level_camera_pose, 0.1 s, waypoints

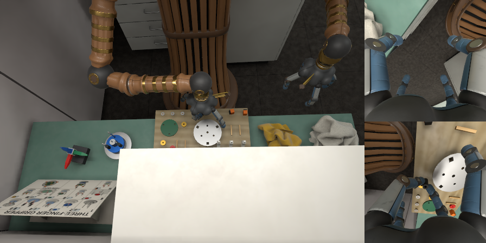R -14 1047 418, 0 100 0, -60 0 -80, 11, tips 0 -15 178, 117 0 176, 0 15 179, -116 0 177. L 457 1017 515, 0 100 0, -100 0 2, 150, tips 0 85 179, 85 0 179, 0 -84 179, -84 0 179. Base. Camera 1125, -10 94 34, 99 10 0
R497762354500600500440500420011t500500500i500500500m500500500r500500500 L614754379500600500400500502150t500500500i500500500m500500500r500500500 B500500500

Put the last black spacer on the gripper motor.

R490758353500600500440500420000t500508495i499500500m500487493 L614754379500600500400500502149
